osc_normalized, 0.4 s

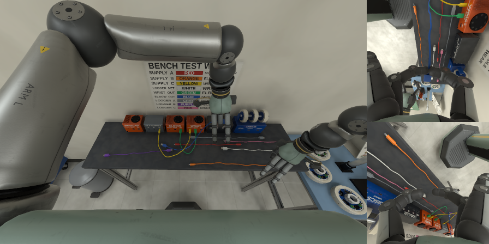R 345 -400 162, 5 17 -98, -82 58 6, 15, tips 0 -17 129, 23 100 131, 0 16 131, -23 96 135. L 458 -154 299, -7 -17 -98, 99 -11 -5, 0, tips 0 11 128, 23 -101 131, 0 -6 130, -23 -104 128. Base. Head 0 51. Camera 130 -4 708, 63 0 -78, 0 -100 0

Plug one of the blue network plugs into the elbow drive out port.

[0.000, 0.000, 0.000, 0.000, 0.000, 0.000, 0.76, 0.000, 0.000, 0.000, 0.000, 0.000, 0.000, 0.000, 0.000, 0.000, 0.000, 0.000, 0.000, 0.000, -0.004, 0.396, 0.000, 0.000, 0.000, 1.00, 0.000, 0.000, 0.000, 0.000, 0.000, 0.000, 0.000, 0.000, 0.000, 0.000, 0.000, 0.000, 0.000, 0.000, 0.000, 0.000, 0.000]
